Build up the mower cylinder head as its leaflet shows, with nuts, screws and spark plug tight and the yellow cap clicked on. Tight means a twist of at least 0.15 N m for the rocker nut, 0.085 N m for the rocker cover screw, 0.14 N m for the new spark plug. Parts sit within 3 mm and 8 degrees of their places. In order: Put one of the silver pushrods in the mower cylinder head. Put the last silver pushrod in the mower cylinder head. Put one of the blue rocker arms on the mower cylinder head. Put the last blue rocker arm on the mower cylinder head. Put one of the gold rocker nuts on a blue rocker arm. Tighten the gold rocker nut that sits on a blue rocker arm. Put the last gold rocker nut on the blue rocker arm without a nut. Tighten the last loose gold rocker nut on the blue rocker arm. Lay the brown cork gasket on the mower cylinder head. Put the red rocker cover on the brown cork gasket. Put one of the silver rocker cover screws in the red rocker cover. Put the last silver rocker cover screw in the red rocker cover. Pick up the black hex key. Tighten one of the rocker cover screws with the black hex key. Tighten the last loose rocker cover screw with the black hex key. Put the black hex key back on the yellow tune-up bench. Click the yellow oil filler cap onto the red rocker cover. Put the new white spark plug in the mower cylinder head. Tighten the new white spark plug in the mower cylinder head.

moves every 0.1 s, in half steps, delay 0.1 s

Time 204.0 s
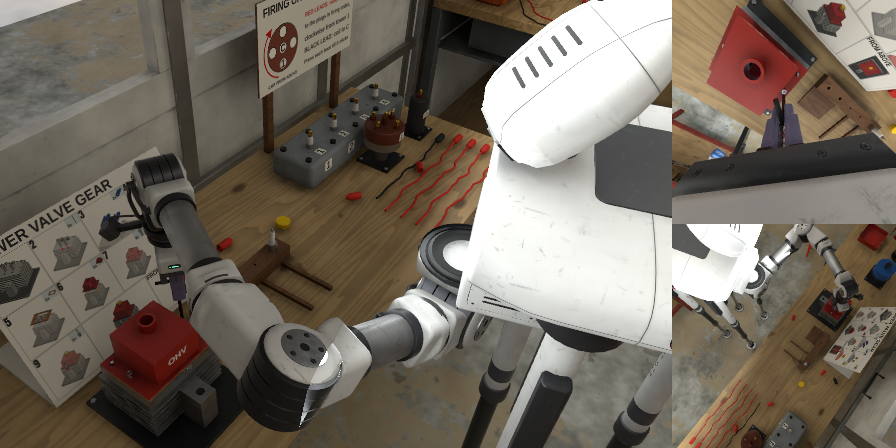C540 R446689423500600500468500595004e495638347

hold
hold
R502512502
R502524502
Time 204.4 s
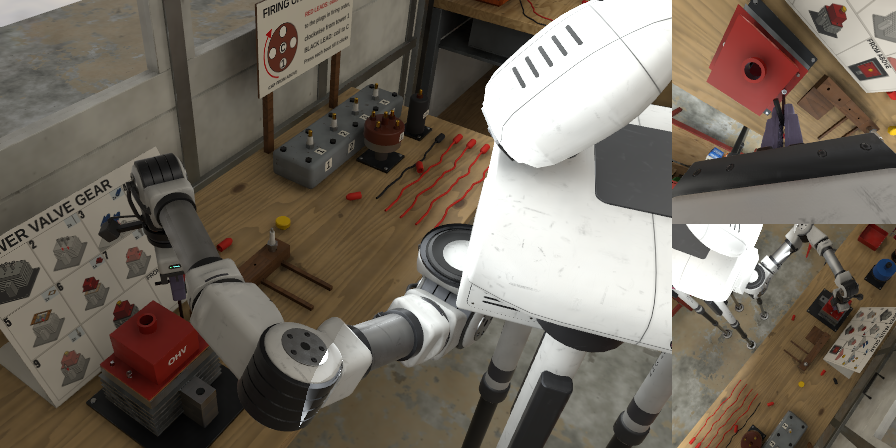C540 R446690423500600500468500595004e495638347

R500524500
R498516500
R500508500
R502504500
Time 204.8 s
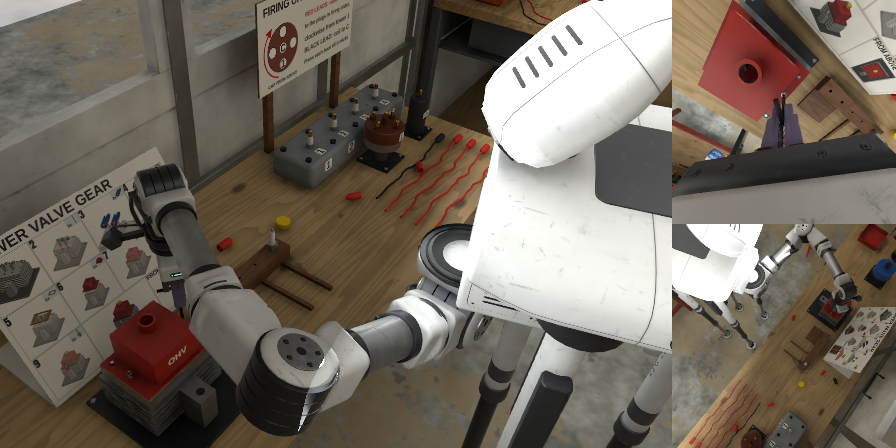C540 R446694423500600500468500595004e495640347

R500504500
R500506500
R500506500
R500506500
